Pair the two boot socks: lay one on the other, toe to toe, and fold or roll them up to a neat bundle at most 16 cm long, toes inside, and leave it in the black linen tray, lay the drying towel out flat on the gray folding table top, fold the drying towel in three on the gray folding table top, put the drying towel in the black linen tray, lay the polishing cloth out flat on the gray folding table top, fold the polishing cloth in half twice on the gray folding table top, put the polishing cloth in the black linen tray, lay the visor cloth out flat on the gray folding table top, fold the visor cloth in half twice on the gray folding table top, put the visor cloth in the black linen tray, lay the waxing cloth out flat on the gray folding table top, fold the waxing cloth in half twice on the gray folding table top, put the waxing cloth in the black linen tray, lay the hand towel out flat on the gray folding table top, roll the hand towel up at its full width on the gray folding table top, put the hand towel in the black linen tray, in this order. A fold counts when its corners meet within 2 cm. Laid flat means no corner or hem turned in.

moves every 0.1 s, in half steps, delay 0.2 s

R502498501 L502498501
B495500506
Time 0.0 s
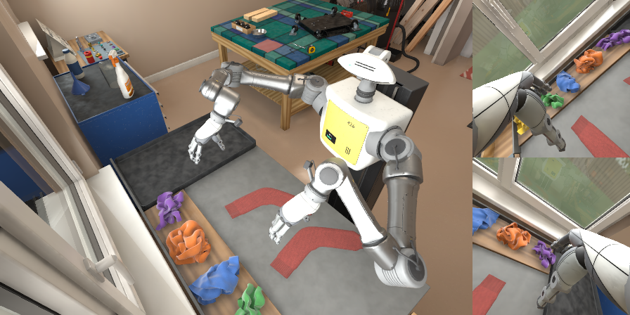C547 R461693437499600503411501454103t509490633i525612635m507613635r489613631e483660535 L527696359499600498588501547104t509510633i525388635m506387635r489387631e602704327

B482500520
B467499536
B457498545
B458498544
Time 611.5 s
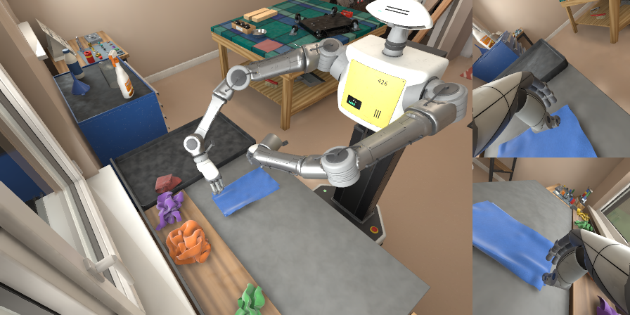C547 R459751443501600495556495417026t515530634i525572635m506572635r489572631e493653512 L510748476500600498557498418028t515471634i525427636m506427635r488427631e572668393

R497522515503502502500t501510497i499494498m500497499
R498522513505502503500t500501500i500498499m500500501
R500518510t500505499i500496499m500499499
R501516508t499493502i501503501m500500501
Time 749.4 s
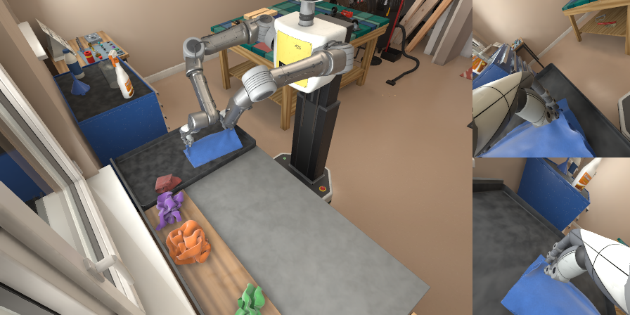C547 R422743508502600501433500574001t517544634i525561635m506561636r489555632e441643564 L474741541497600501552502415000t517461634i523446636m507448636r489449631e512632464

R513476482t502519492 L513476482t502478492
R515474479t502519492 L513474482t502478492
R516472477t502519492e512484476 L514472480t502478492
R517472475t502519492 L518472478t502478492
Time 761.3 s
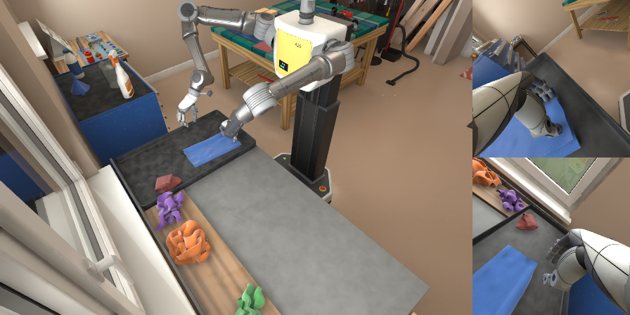C547 R425723529499600503419501441030t515528634i525574635m507574635r489574632e433619615 L475759541497600502554503416059t512487634i525412635m507412635r489411631e513650464

L504504501
hold
L504504501
hold
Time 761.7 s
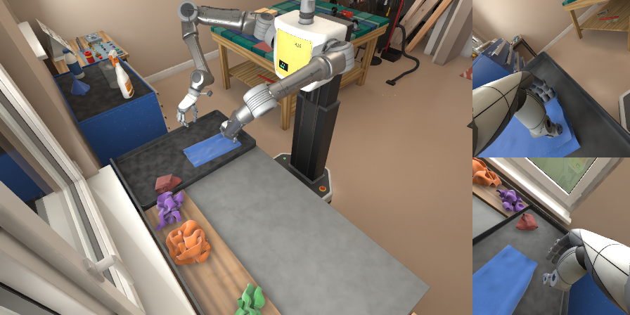C547 R425723529499600503419501441030t515528634i525574635m507574635r489574632e433619615 L475760541497600502554503416059t512487634i525412635m506411635r489411631e513651464

Lm500499500
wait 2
Lt500499500
L503502502t500503500i499495501m500495501r500497500
L501504506t499505500i499493501m500493501r500495500
L500504507t499505499i500493500m500492500
Lt499504499i500495500
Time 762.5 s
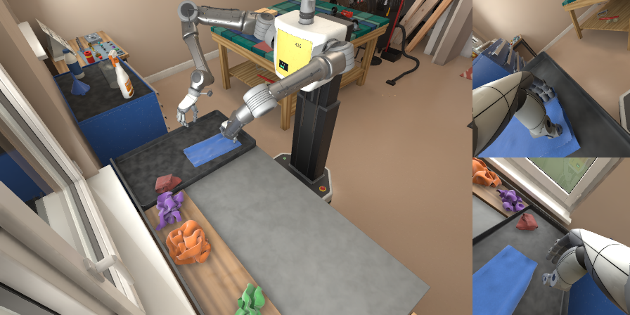C547 R425723529499600503419501441030t515528634i525574635m507574635r489574632e433619615 L475760541497600502554503416063t512489634i525409636m506410635r489409631e513651464

L502502501t499504499m500495500
Li500497500
hold
Lm500497501
Lt499503501
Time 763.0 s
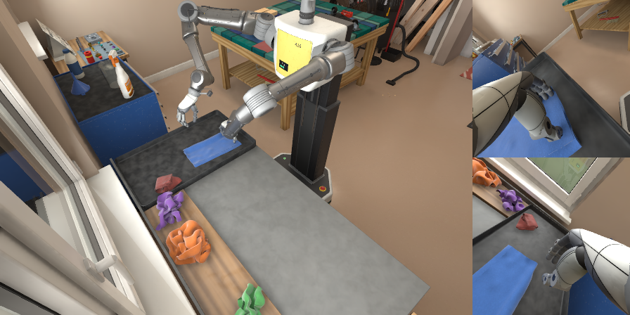C547 R425723529499600503419501441030t515528634i525574635m507574635r489574632e433619615 L474760542497600502554503416070t512492633i524405636m506405635r489406631e513651465

L500502503t499508501i501494499m500493501r500496500
L498504506t498509500i501493499m500491500r500495500
L498504506t498510499i501493499m500491500
Lm500491500
L502502501t499508500
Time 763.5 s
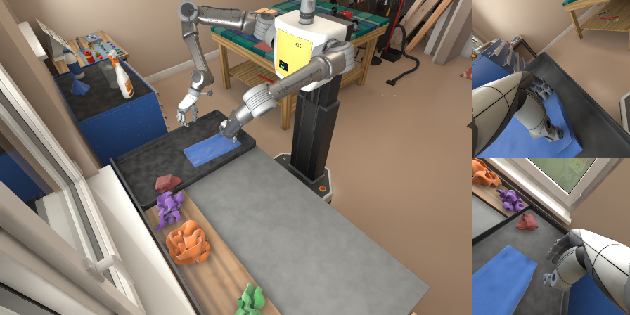C547 R425723529499600503419501441030t515528634i525574635m507574635r489574632e433619615 L474760543497600502554503416077t511495634i525400635m506403635r489402631e512651465

Lt499507500i500498500
Lt499507499
Lt499499500i499504501m500500501r500502500
Lt500488500i499510501m500504500r500505500
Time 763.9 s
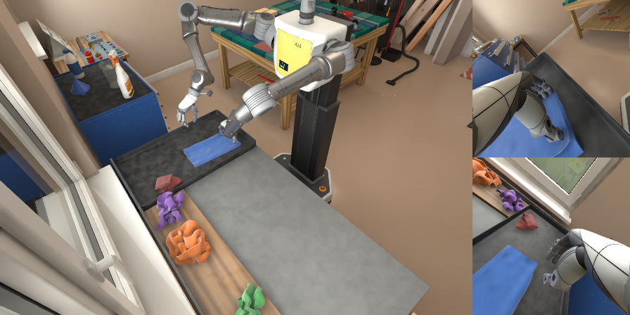C547 R425723529499600503419501441030t515528634i525574635m507574635r489574632e433619615 L473760543497600502554503416081t511496635i525399635m506400635r489401631e512651466

L504498501t501477499i499516501m500507500
L504488501t501476499i499514500m500507500
L504480501t500485498i500511499m500507500r500504500
L503474500t500492498i500510498m500512499r500507500
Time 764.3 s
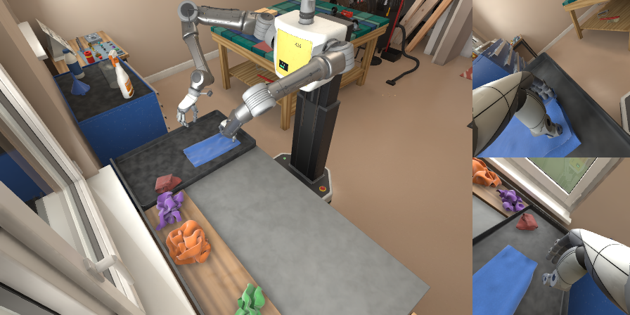C547 R425723529499600503419501441030t515528634i525574635m507574635r489574632e433619615 L473760543497600502554503416058t513482635i524410636m506405635r489406631e512651466

L504480501t498514500i501495500m500503500r500504500
L503498500t497519500i501488500m500496500r500498500
Lt497520501i501484501m500489501r500492500
Lt498513500i500489500m500490500r500491500
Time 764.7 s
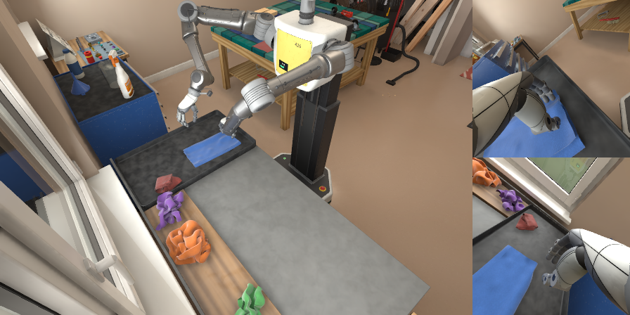C547 R425723529499600503419501441030t515528634i525574635m507574635r489574632e433619615 L473756543497600502554503416048t514479634i525416635m506413635r489411631e511646466

L503498500i500494500
Lr500497500
Lm500499500
L504492498500498500500t500501500
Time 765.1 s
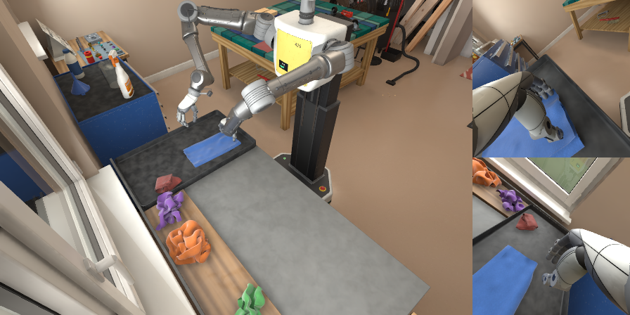C547 R425723529499600503419501441030t515528634i525574635m507574635r489574632e433619615 L473757543497600502554503416077t511496634i525402636m506402635r489402631e511647466

L503484492500494500500
L502474487500490500500
L504466483500486500500
Re500504497 L504460481498484499500e497444505
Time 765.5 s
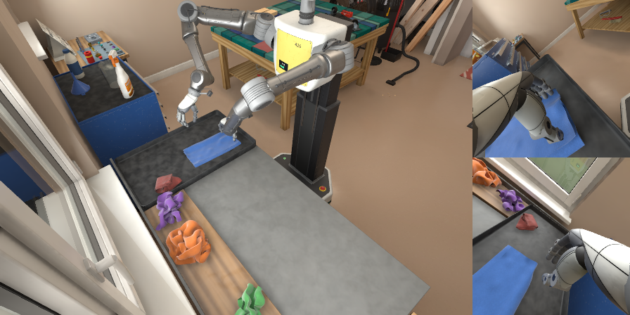C547 R425723529499600503419501441030t515528634i525574635m507574635r489574632e433619615 L473755542497600502556503417079t511497634i525402636m506402635r489401631e511645467

L504458481498484499500
L505458479500484500500
L502458480500484500500e505454496
L503466482498486499500e506464495
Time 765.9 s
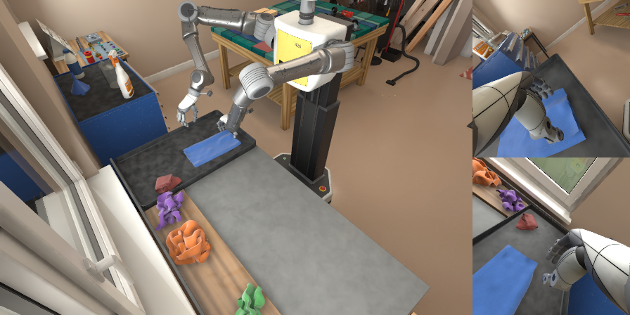C547 R425723529499600503419501441030t515528634i525574635m507574635r489574632e434619616 L474747538498600501565502424079t511497634i525402636m506402635r489401631e510632468

L502474487498488499500
L503484492499494502500
hold
hold
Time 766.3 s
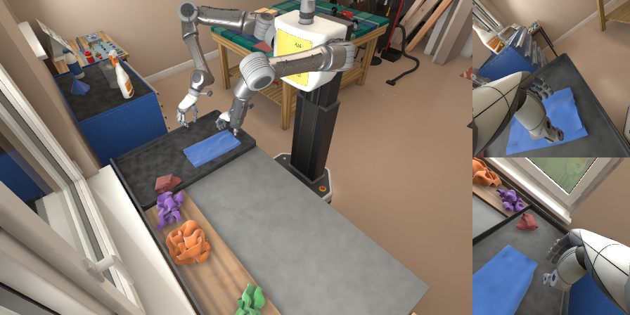C547 R425723529499600503419501441030t515528634i525574635m507574635r489574632e433619616 L474740535498600500573501431079t511497634i525402636m506402635r489401631e510623469

L503498500
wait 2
L501504508500502500500t500499500m500501500
L499510519500506500500t501496500i500504500m500504500r500504500
L495518528500510500500t501492500i500507500m500508500r500507500
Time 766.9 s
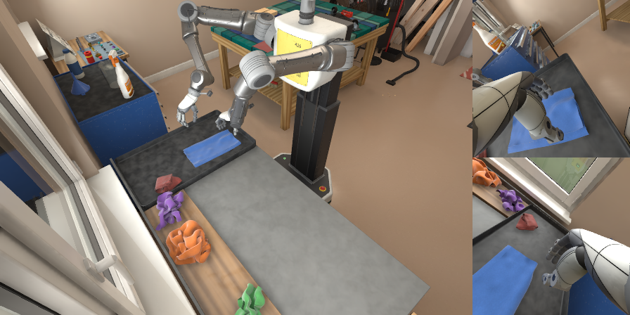C547 R425723529499600503419501441030t515528634i525574635m507574635r489574632e433619616 L474740534498600500572502431079t511497634i525402636m506402635r489401631e511622469

L492522536500514500500t502490500i500510500m500510500r500510500
L492524539500516500500t502489500i500511500m500511500r500511500
L492522536502514501500t502489500i500511500m500511500r500511500
L494522537502514501500t502490500i500511500m500511500r500511500
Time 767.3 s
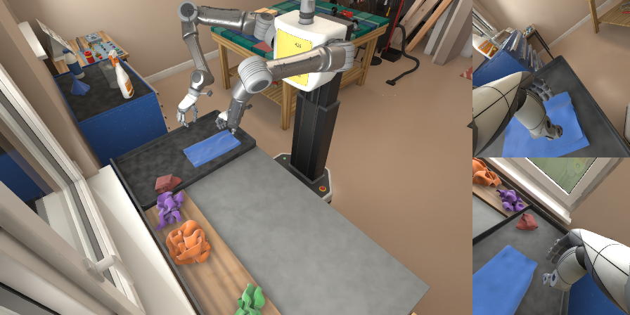C547 R425723529499600503419501441030t515528634i525574635m507574635r489574632e433619616 L472744541498600500566501425061t512488634i525410636m506411635r489410631e509627471

L493520534500514500500t501491500i500511500m500511500r500511500
L493518534502512501500t501491500i500511500m500510500r500511500
L493518531502510501500t501492501i500506500m500505500r500505500
L493516531500506503500t500499500m500501500r500504500
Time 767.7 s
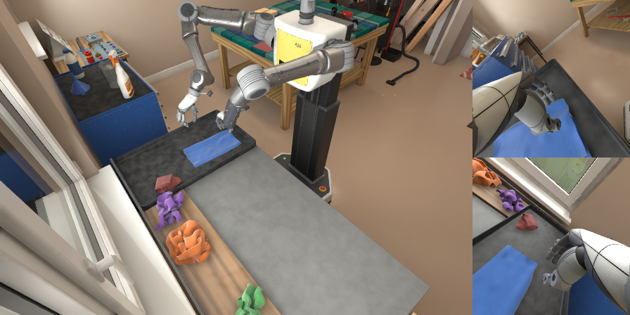C547 R425723529499600503419501441030t515528634i525574635m507574635r489574632e433619616 L470749548499600500558501419035t514476634i525424636m506425635r489424631e507636474

L494516530500504503500t501487497i499509498m500505499
L498516520503502502500t500499500i500501500m500502500
L503518510t500494499i500503499m500502499
L502518501502502501500t499504502i500496501m500499501
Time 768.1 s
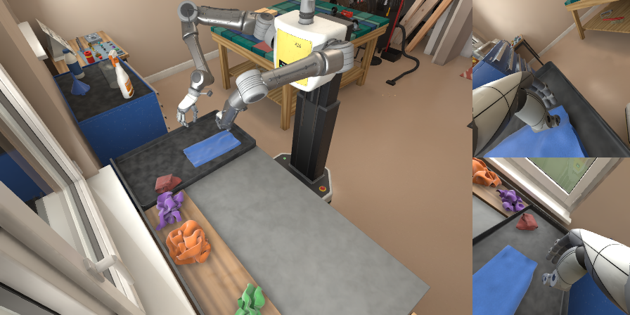C547 R425723529499600503419501441030t515528634i525574635m507574635r489574632e433619615 L467753555498600501554502416019t516467633i525433635m506430635r489429631e506643477

L503520500m500499500
L501516498t500502501
L503512500
hold
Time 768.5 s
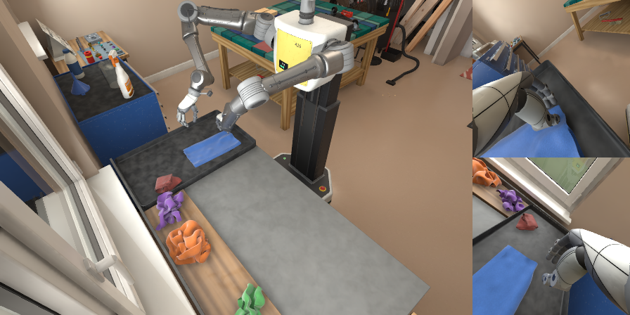C547 R425723529499600503419501441030t515528634i525574635m507574635r489574632e433619615 L467758555497600502554503416023t515469635i525430635m506430635r489429631e507650476

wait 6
L503498500
hold
L503500500
L503502500
hold
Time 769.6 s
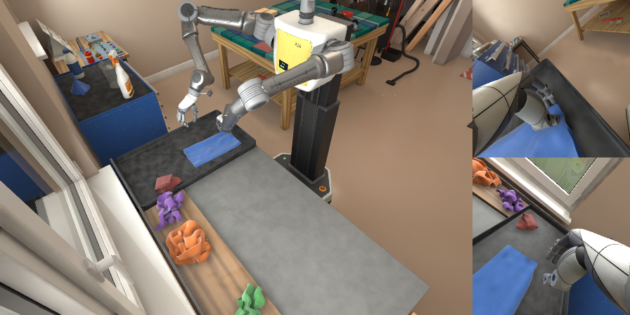C547 R425723529499600503419501441030t515528634i525574635m507574635r489574632e433619615 L467759555497600502554503416023t515469635i525430636m506430635r489429631e507652476

L503500500
hold
hold
Lt500501500
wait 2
Lt501495500i500504500m500503501r500504500
L504498498t501494500i500506500m500504500r500505500
Lt501494500m500505500r500506500
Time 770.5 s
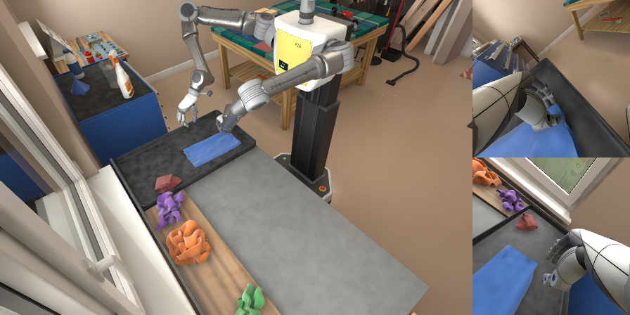C547 R425723529499600503419501441030t515528634i525574635m507574635r489574632e433619615 L467760555497600502554503416023t515469635i525430636m506430635r489429631e507652476

L505500496t501495500i500506500m500506500r500506500
Lt501495500i500506500m500505500r500506500
L505500496t501495500i500506500m500505500r500506500
Lt501494500i500506500m500506500r500506500
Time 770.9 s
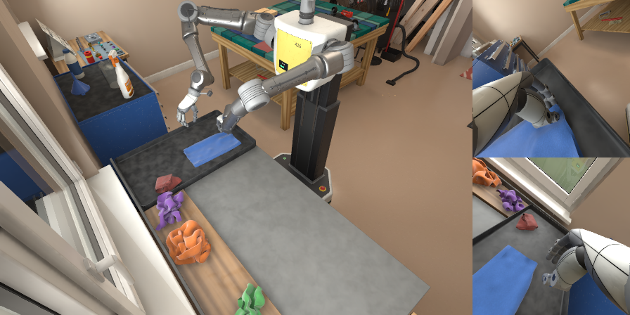C547 R425723529499600503419501441030t515528634i525574635m507574635r489574632e433619615 L467760555497600502554503416011t516463635i525436636m506435635r489436632e507652476

L505500496t501494500i500507500r500506500
Lt501493500i500507499m500506500r500506500
L504500498t501492499i500507498m500506499r500506500
L505502496t501494499i499504499m500507499
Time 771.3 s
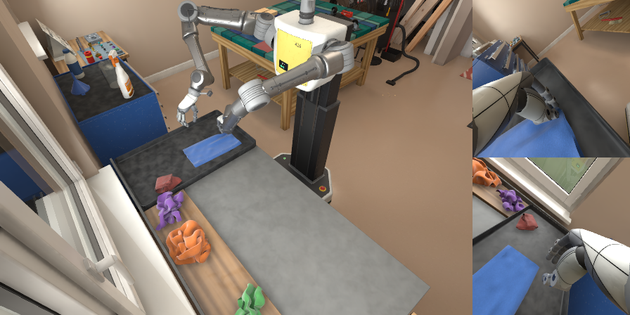C547 R425723529499600503419501441030t515528634i525574635m507574635r489574632e433619615 L468760554497600502554503416001t517459635i525442637m506441636r489443632e508652475

L507502497t501492498i499505499m500503499
L507500497t502487496i498507498m500504498
Lt502482495i498510497m499505497
Lt502483495
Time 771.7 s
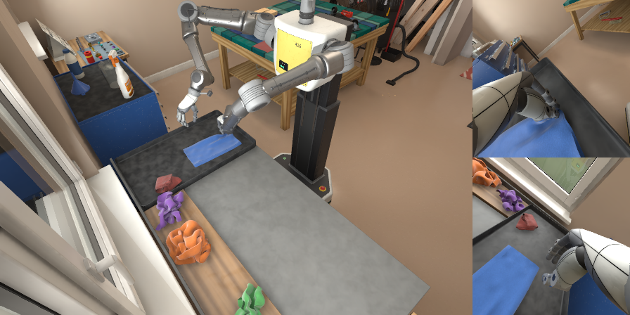C547 R425723529499600503419501441030t515528634i525574635m507574635r489574632e433619615 L468760554497600502554504416000t517459636i526444636m507443637r489448632e508652475

Lt502483494
Lt502482495i497509497m500506497
Lt502481494i497510497m500507497
Lt503474491i496513495m500508496
Lt503473489i496514494m500509495
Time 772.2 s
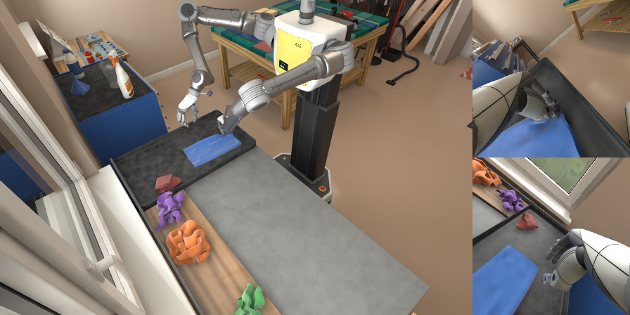C547 R425723529499600503419501441030t515528634i525574635m507574635r489574632e433619615 L468760553497600502554503416000t517458636i526445636m506442637r489449632e508652475

Lt503472489
Lt503473489
Lt503473490
Lt503473490
Lt503473490
L503498502t503474490
L503494502t503474490
L503490502t503474490
L502484501498500499500t503474490
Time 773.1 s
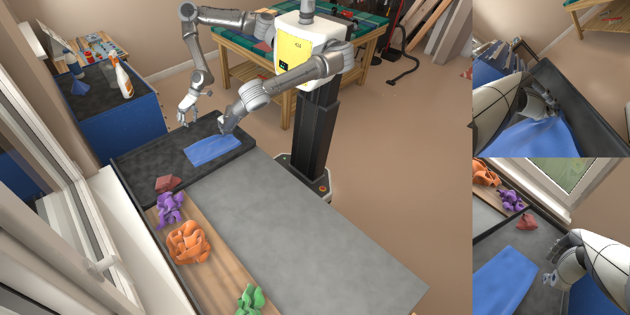C547 R425723529499600503419501441030t515528634i525574635m507574635r489574632e433619615 L468759553497600502554503416000t517457636i527445636m508441637r489449632e508652475

L502482501t503474490
L500482503t503474490
L500482503t503474490
L500482503497500500500t503474490
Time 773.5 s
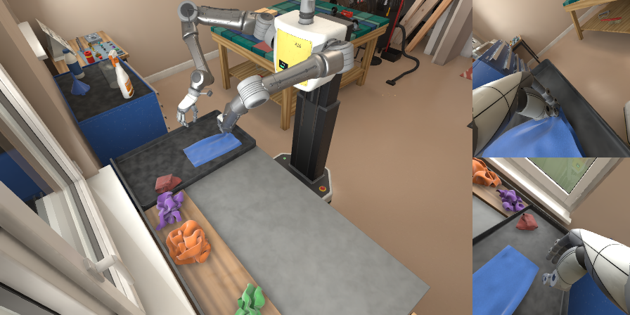C547 R425723529499600503419501441030t515528634i525574635m507574635r489574632e433619616 L468757554498600501554502416000t517457636i527446636m508441637r489449632e507648476

L502482501t503474490
L502482501t503474490
L500480500t503474490
L502480501t503474490
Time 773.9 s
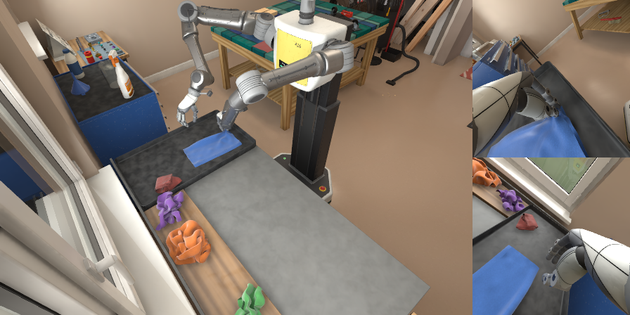C547 R425723529499600503419501441030t515528634i525574635m507574635r489574632e433619615 L468753554498600500553501415000t517457636i527446636m508441637r489449632e506644477

L502482501t503474490
L500482500t503474490
L500486500t503474490
L503490500t503474490
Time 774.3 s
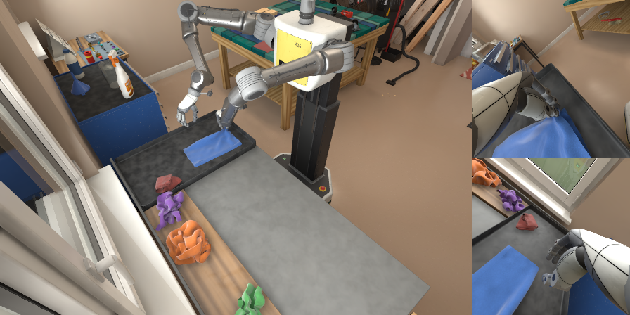C547 R425723529499600503419501441030t515528634i525574635m507574635r489574632e433619615 L468750554498600500554501416000t517457636i528446636m508441637r489449632e506640478

L503494500t503474490
Lt503474490
Lt503474490
Lt503474490
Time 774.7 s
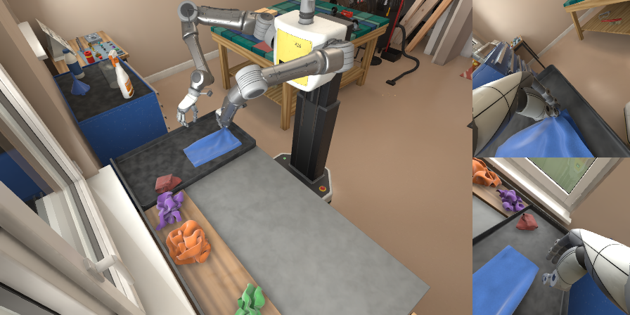C547 R425723529499600503419501441030t515528634i525574635m507574635r489574632e433619615 L467748554498600500554501416000t517457636i527446636m508441637r489449632e506638477

Lt503474490
Lt503474490
Lt503474490
Lt503474490
Lt503474490
Lt503474490
Lt503474490
Lt503474490
Lt503474490
Lt503474490
Lt503474490
Lt503474490
Lt503474490
Lt503474490
Lt503474490
Lt503474490
Lt503474490
Lt503474490
Lt503474490
Lt503474490
Lt503474490
Lt503474490
Lt503474490
Lt503474490
Lt503474490
Lt503474490
Lt503474490
Lt503474490
Lt503474490
Lt503474490
Lt503474490
Lt503474490
Lt503474490
Lt503474490
Lt503474490
Lt503474490
Lt503474490
Lt503474490
Lt503474490
Lt503474490
Lt503474490
L503498500503500502500t503474490
L504498498507500505500t503474490
L504498498511500505500t503474490
L504500498514500508500t503474490
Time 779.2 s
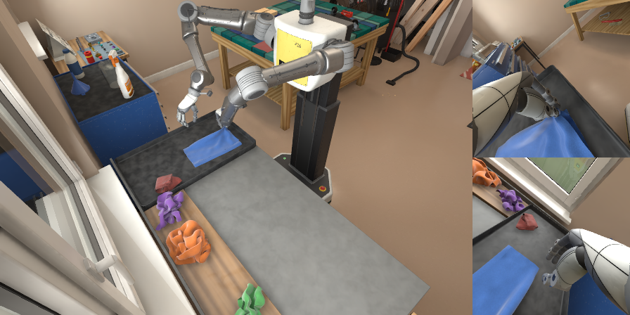C547 R425723529499600503419501441030t515528634i525574635m507574635r489574632e433619615 L467748554497600502553503416000t517457636i528446636m508441637r489449632e506639477

L507500497516500509500t503474490
L507502497516500509500t503474490
L506502499515500510500t503474490
L504504498515498510500t503474490
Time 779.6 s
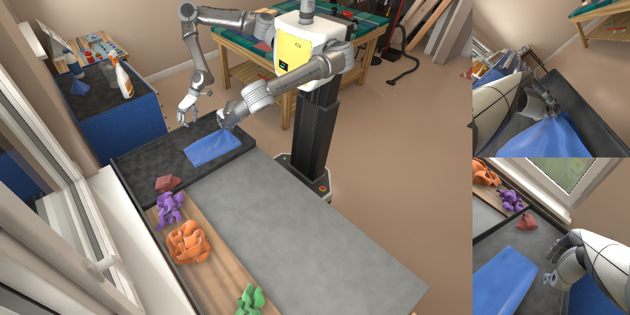C547 R425723529499600503419501441030t515528634i525574635m507574635r489574632e433619615 L468748554491599511553514416000t517457636i527446636m508441637r489449632e511648467

L506504499516500509500t503474490
L504506498516500509500t503474490
L504508498516500509500t503474490
L504510501516500509500t503474490
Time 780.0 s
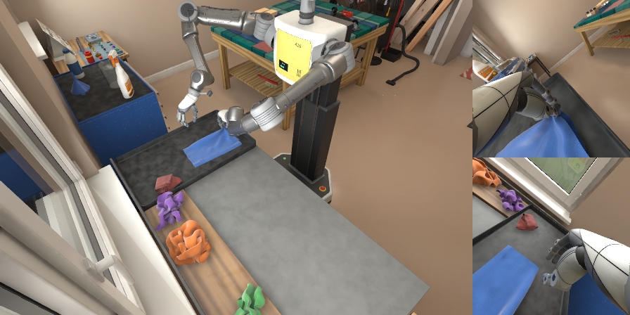C547 R425723529499600503419501441030t515528634i525574635m507574635r489574632e433619616 L468749554485596522552527419000t517457636i527446636m508441637r489449632e519662458

L503512502515500510500t503473490
L502514501515498510500t503473490
L503514500513498506500t503473490
L504514498508500506500t503473490
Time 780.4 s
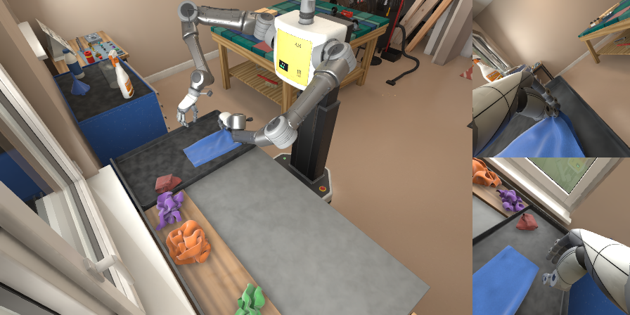C547 R425723529499600503419501441030t515528634i525574635m507574635r489574632e433619616 L468752555478592532549539422000t517457636i527446636m508441637r489449632e532682453

L503512502508500506500t503473490
L503512502508500506500t503474490
L503512502507500505500t503474490
L504508501t503473490
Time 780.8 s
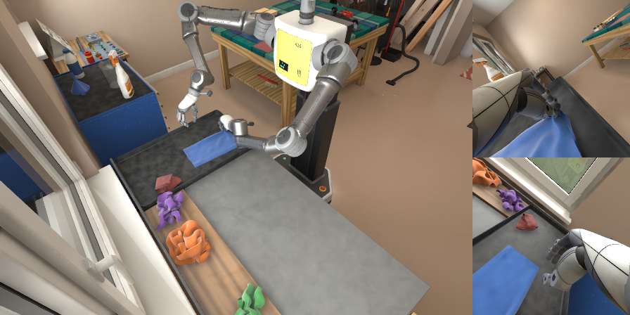C547 R425723529499600503419501441030t515528634i525574635m507574635r489574632e433619616 L468755555475589538548546425000t517457636i527446636m508441637r489449632e543697455

L503502500502498501500t503474490
Lt503474490
L503498500t503474490
Lt503474490
